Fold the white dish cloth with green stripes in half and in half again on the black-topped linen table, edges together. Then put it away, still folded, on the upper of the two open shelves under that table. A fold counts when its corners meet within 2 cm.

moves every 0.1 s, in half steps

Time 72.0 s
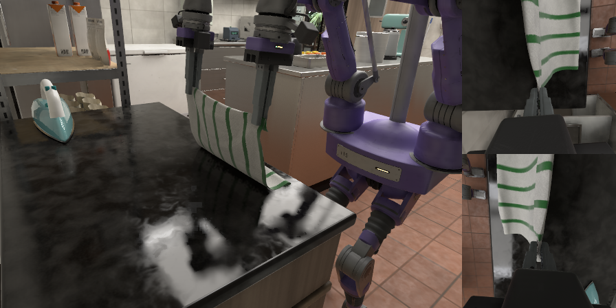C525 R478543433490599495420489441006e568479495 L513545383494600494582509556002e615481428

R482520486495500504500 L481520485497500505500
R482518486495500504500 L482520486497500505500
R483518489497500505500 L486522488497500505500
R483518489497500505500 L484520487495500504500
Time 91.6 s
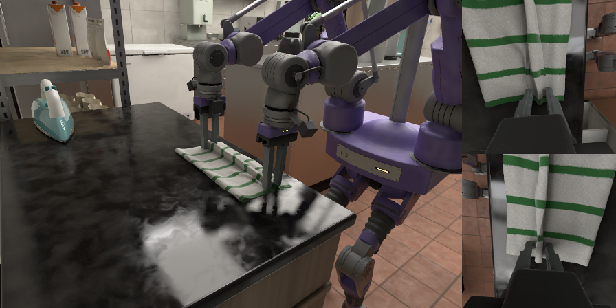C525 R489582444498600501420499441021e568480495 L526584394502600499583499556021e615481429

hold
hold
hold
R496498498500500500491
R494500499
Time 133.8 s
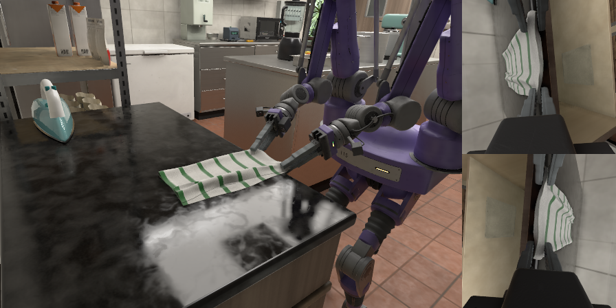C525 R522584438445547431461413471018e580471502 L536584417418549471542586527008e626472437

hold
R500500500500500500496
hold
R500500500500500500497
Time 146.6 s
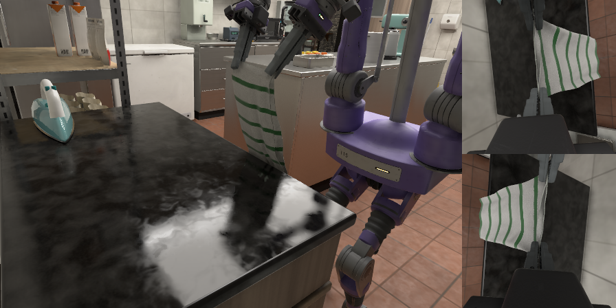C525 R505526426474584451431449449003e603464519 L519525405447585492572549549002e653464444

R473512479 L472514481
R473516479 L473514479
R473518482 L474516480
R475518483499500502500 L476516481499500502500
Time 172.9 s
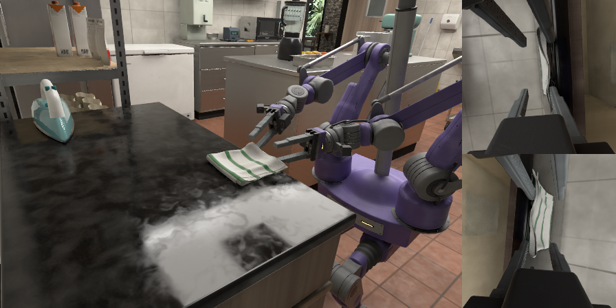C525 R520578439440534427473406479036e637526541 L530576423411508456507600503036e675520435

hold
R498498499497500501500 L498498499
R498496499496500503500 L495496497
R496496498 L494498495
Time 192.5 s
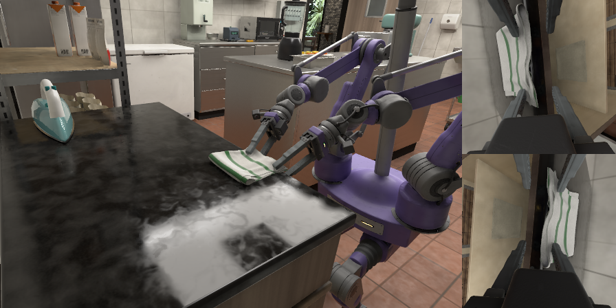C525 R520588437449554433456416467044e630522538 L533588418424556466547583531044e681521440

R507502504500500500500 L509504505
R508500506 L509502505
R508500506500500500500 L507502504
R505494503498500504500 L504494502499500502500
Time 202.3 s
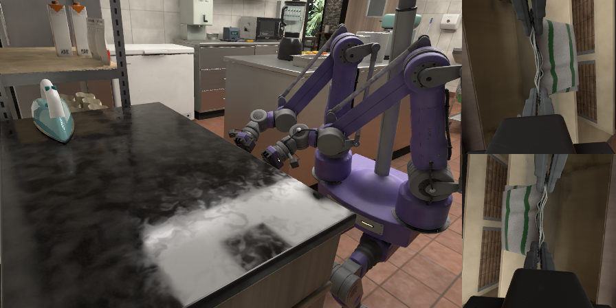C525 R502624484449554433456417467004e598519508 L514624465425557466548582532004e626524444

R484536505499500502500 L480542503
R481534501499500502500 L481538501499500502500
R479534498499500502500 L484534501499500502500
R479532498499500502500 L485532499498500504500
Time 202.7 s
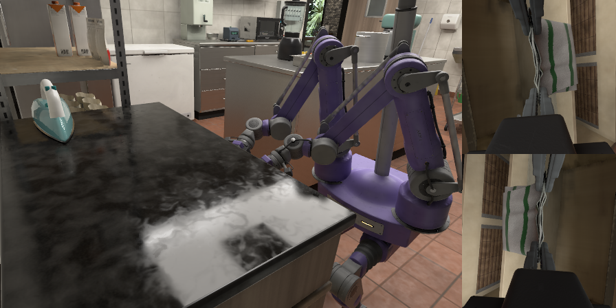C525 R498632484448552432457415468004e583522510 L510632465424555465546583531004e617528448

R481530497499500502500 L481530497
R484526496499500502500 L482526495497500501500
R487522495499500502500 L485522494
R492514498 L490512497
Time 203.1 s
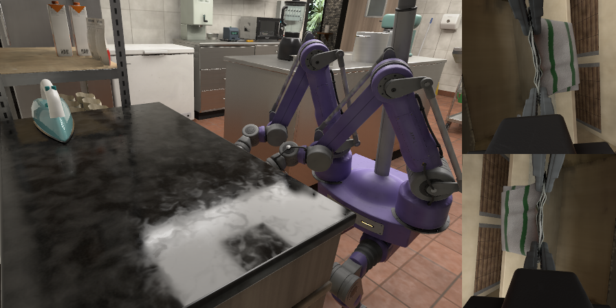C525 R494637484447551432459414469004e572525511 L506638464423553464545584529004e610532451

hold
hold
hold
hold
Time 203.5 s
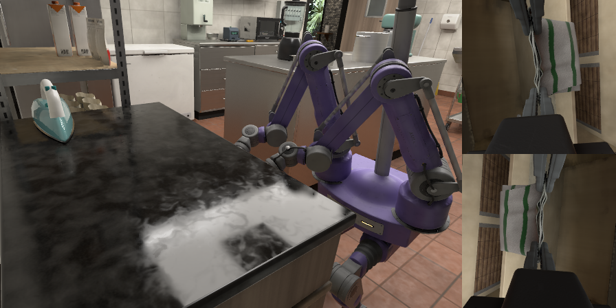C525 R494637484447551432459415469004e571526511 L506638464423554465545584529004e609533451

hold
hold
hold
hold
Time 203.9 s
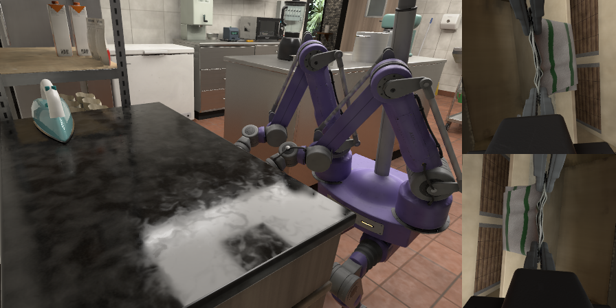C525 R494637484447551432459415469004e571526511 L506638464423554465545584529004e609533451

hold
hold
hold
hold
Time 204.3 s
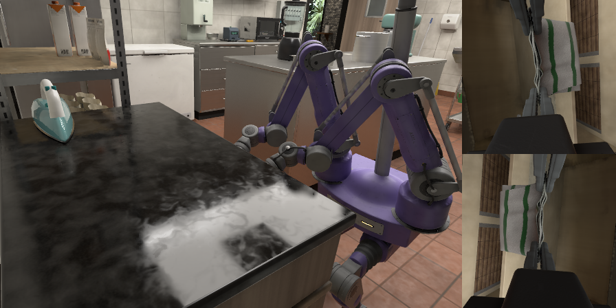C525 R494637484447551432459415469004e571526511 L506638464423553465545584529004e609533451

hold
hold
hold
hold
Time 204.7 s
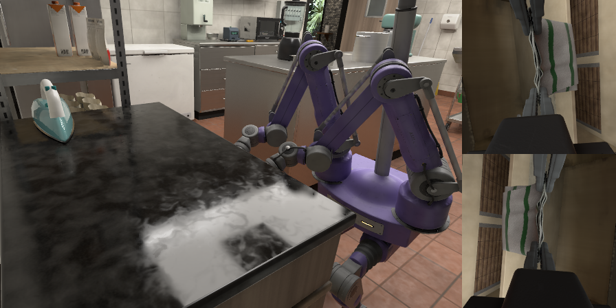C525 R494637484447551432459415469004e571526511 L506638464423553465545584529004e609533451

hold
hold
hold
hold
hold
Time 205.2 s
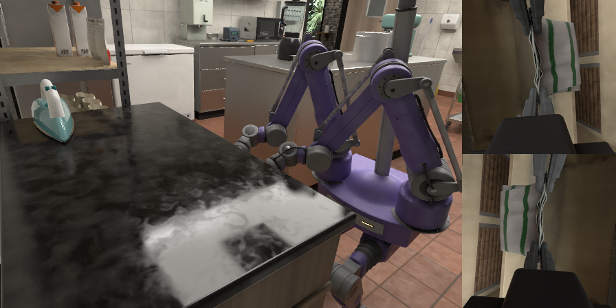C525 R494637484447551432459415469004e571526511 L506638464423553465545584529004e609533451

R489500492499500502500 L490502493499500502500
R476502485498500504500 L478504486497500505500
R470506480498500504500 L470506480497500505500
R468508479496500503500 L468506474497500505500
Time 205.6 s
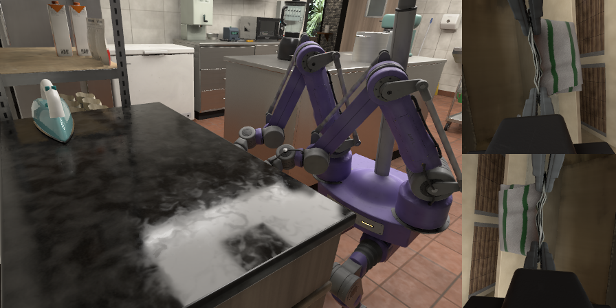C525 R490638481446549431460414469004e568527511 L502638462422551464543586528004e607535451

R464506474495500504500 L465504473495500506500
R458504472497500505500 L458504472494500508500
R458504469497500505500 L457506471494500508500
R457504466495500504500 L457506466495500509500
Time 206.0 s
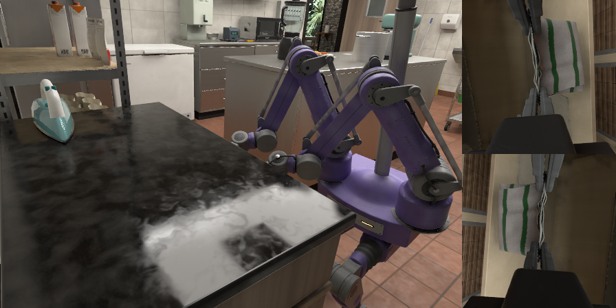C525 R481639475445545430463411472004e562531509 L493640455419545462538589525004e602539450

R452504466 L455504465496500507500
R448504466498500504500 L452502466495500506500
R451504465497500505500 L452504466495500506500
R451504463 L451506465496500507500
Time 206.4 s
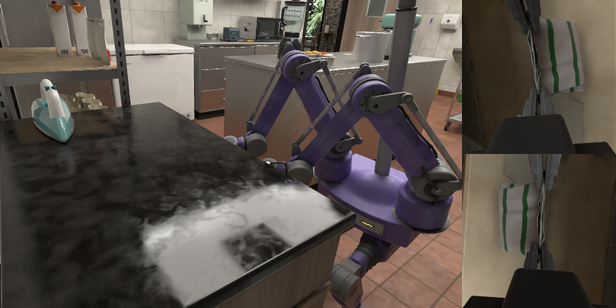C525 R471640467444542429466410473004e557535507 L483641448417540460534592522004e597544448

R452504462498502504500 L449506464495500509500
R454506462498502504500 L450504462494500508500
R456506463496500503500 L451504463495500506500
R455504465 L454504467495500506500
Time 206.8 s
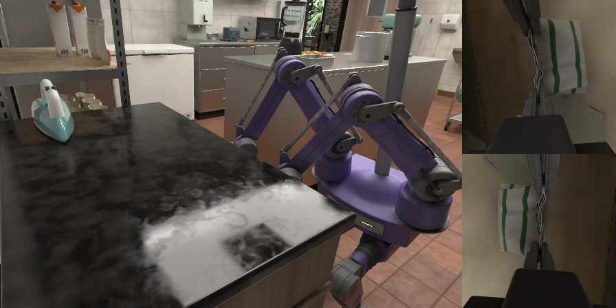C525 R460641459443540429467409475004e552539505 L472642440415534459529594518004e591550446

R456504468499500502500 L456506468496500507500
R459506470 L459506470497500505500
R463508472499500502500 L461508471495500504500
R466510473 L466510475
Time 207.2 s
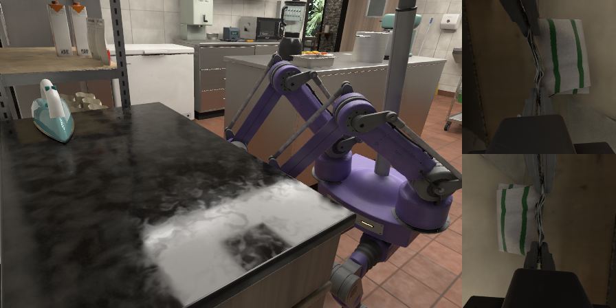C525 R451643452442539428468408476004e548544503 L462643433414529458525596515004e587556445

R469512477499500502500 L469512477498500504500
R476512481 L475512483
R492510494 L493510496500500500500
R510508507 L512510506502500496500
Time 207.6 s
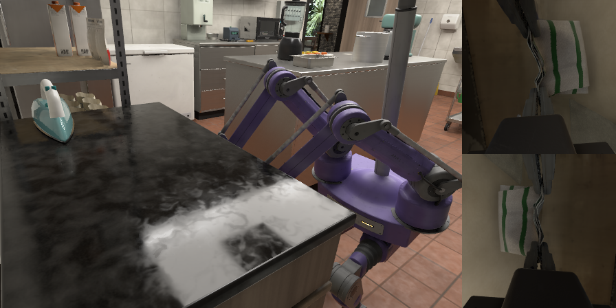C525 R446645449442538428469408476004e545547501 L458646430414528458524596515004e584560444

R521508516 L522510514
R522514518 L523512517504500497500
R522516518 L524516519505500496500
R523516517501500498500 L524518519504500493500
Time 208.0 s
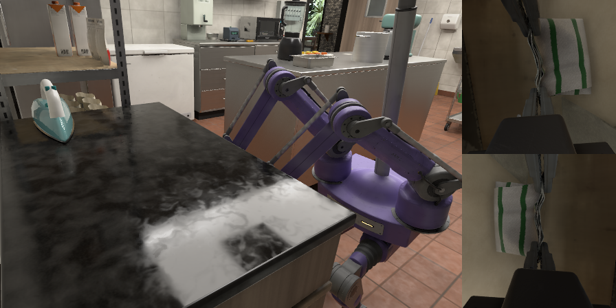C525 R451648452442538428469408476004e544547502 L463648433415532459527595517004e585559445

R521516516 L525520517504500493500
R519518515501500498500 L523520517505500494500
R517518511 L518518514505500496500
R513514509503500499500 L512514511503500495500
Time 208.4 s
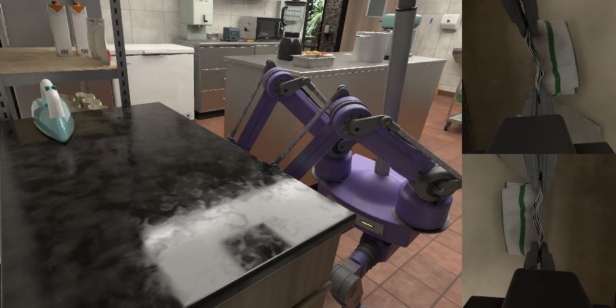C525 R455652455442539428468408476004e543548503 L467653437416537460531593520004e585558446

R506508505 L508508506
hold
hold
hold
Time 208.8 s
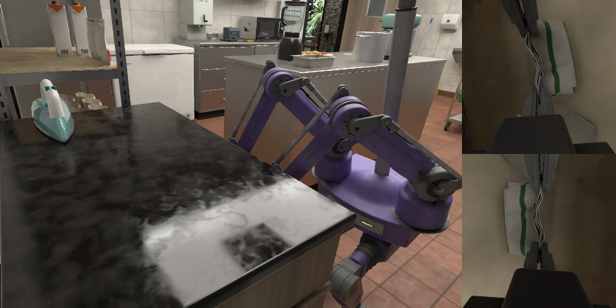C525 R456653456442540429468409475004e543548503 L468654438417538460532592520004e585558446

hold
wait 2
R506506505 L505504503501500498500
R512512511501500498500 L511510506504500497500
R516518513502500496500 L513514509505500496500
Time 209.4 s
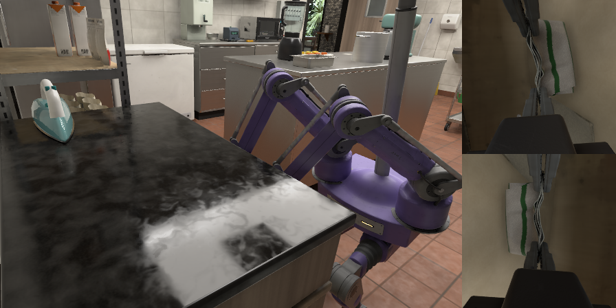C525 R457654457443541429467409475004e543549503 L470655438417539460533592521004e586558446

R518520514503500495500 L516516513504500493500
R520524517503500495500 L519520515504500493500
R521526520505500496500 L521522516506500492500
R522528518505500496500 L523524517506500492500
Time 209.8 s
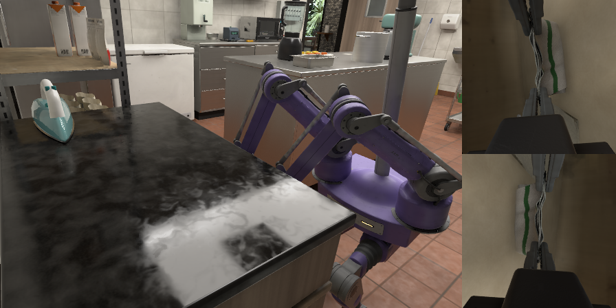C525 R462659461444544430464411473004e542550504 L474659441419545462538589525004e586557447

R525528517503500495500 L525526517504500493500
R527528517503500495500 L522528518504500493500
R526528516505498496500 L520528517505500494500
R524528515505498494500 L521526516505500494500
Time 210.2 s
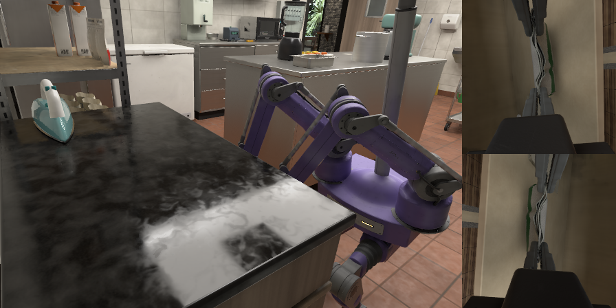C525 R467665464446547431461413471004e539553505 L479665445422550463542586528004e585558448

R519528515505500494500 L521524516504500493500
R518528514505500496500 L519522515505500494500
R518524514503500495500 L519522512505500496500
R516520513503500495500 L515520510503500495500
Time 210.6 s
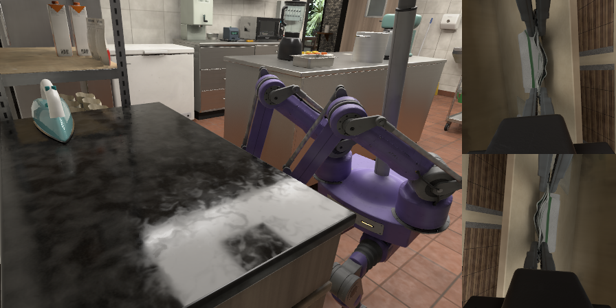C525 R472671467448552432458415468004e537555505 L483670448424554465546584530004e585559450

R512514511 L513516509
R506508505502500496500
L502502501501500498500
hold
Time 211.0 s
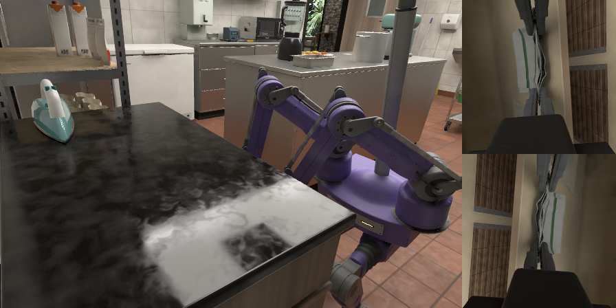C525 R473673469449554433456417467004e537556506 L485672449425556466547582531004e584560450

hold
R500500500499500502515 L500500500500500500515
R502498501499500502509 L502500501500500500511
R504498505 L504502502
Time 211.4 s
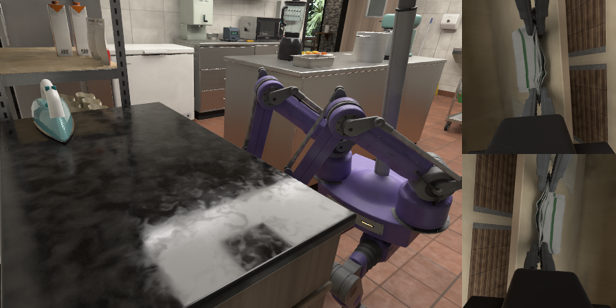C525 R473673469448553433456416467006e537556506 L485672449425556466548582531013e584560450

R508496506503500499500 L506502505
R510498507 L511500508501500498500
R511498510502500496500 L513498509
R512500511 L515500510503500499500
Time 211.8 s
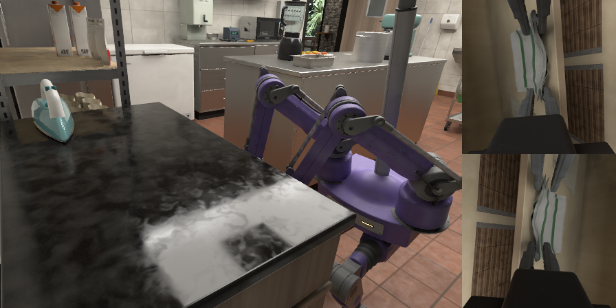C525 R475672470449555433455417466013e538554506 L487672451425557466548582531015e585559451

R515500510501500498500 L515500510503500499500
R517500511501500498500 L514500512502500496500
R517498511 L515500515
R515498510502500496500 L516498513501500498500
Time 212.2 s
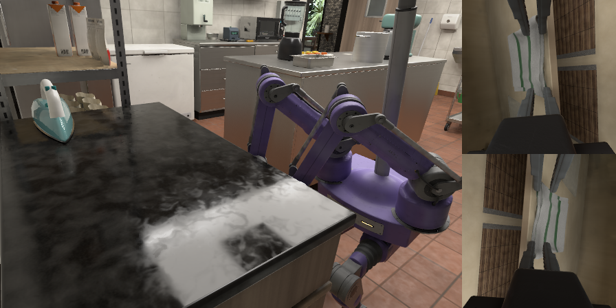C525 R479672473450555434454418466013e538554507 L490672453426559467549581533015e586558452

R515498510 L515496510502500496500
R513496509504500497500 L513496509
R511494508 L511496508502500496500
R511494506501500498500 L511496506
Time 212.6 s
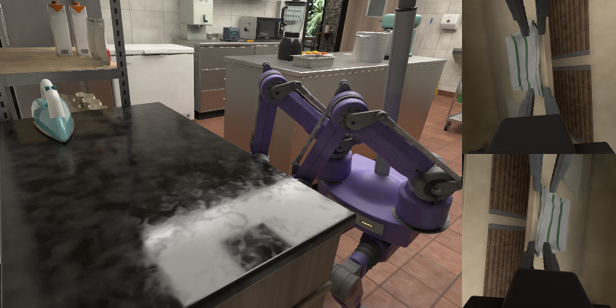C525 R482671475451558435453420464013e540551508 L494671455427561467551579534015e587556452

R509496505501500498500 L509496505503500499500
R505498503501500498500
hold
hold
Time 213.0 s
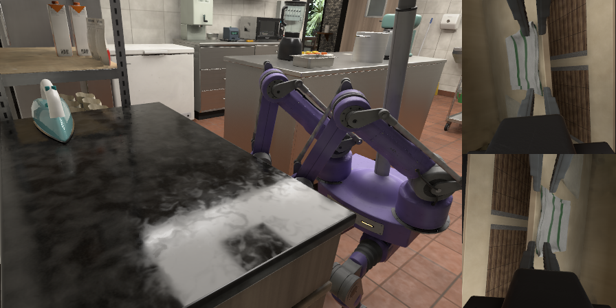C525 R483671475451559435452420464013e540550508 L495671456428561468551578534015e588555452

R508490506502500496540 L508488506502500496540
R517480511505500496540 L519476512503500495540
R525470517505500496540 L526468516503500495540
R527466521504500493540 L529464518505500494540
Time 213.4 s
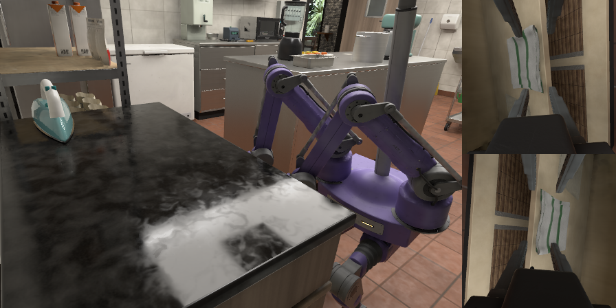C525 R486667478453561437450422462046e545545509 L498666458430564469554576536041e592549452

R527460521504500493534 L532458517505500494539
R526454520505500494500 L530452516505500494500
R526448520505500494500 L532450517504500493500
R527446521503500495500 L533448515503500495500
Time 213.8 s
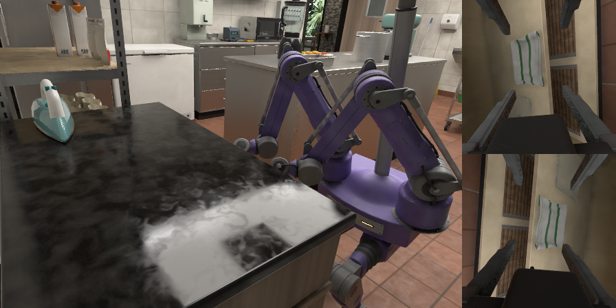C525 R492657482457566439445427459080e558533510 L505656462433569472558572539080e601539450

R527444521503500495500 L532444512505500496500
R526444520505500496500 L530444511505500496500
R525446517505500496500 L528448508503500495500
R522452514502500496500 L524454506503500495500
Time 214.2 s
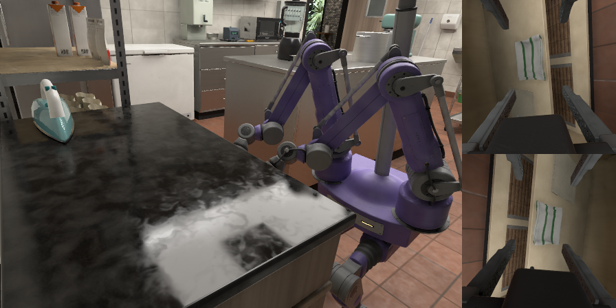C525 R498644487459570441443430457080e576524510 L512644464436572474561568541080e614530447

R519458512502500496500 L520460506
R514466512502500496500 L517466507503500499500
R508482506 L510480503
R502494501 L502494501501500498500
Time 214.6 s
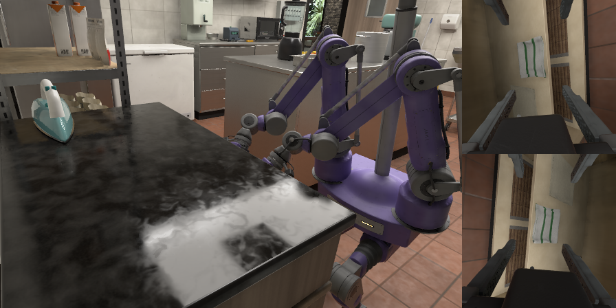C525 R501637489461571442441432456080e587521509 L516637465437574475562567542080e622526445

hold
L500500500
hold
hold
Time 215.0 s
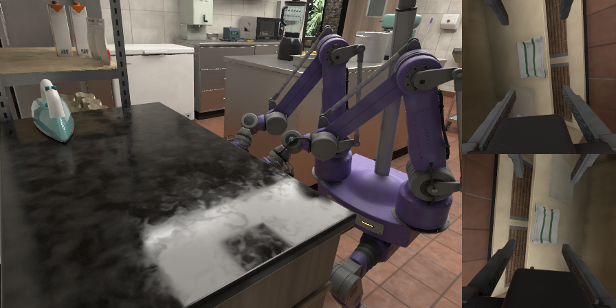C525 R501637489461571442441432456080e587521509 L516637465438574475562566542080e622526445

hold
hold
hold
hold
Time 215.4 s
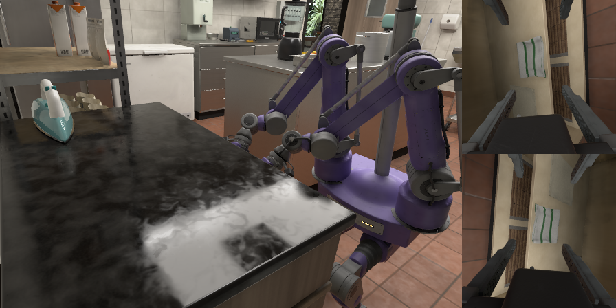C525 R501637489461571442441432456080e587521509 L516637465438574475562566542080e622526445

hold
hold
hold
hold
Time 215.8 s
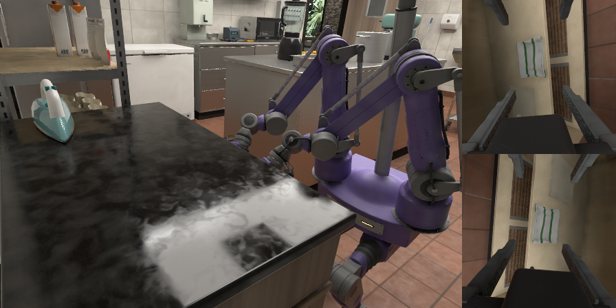C525 R501637489461571442441432456080e587521509 L516637465438574475562566542080e622526445

done
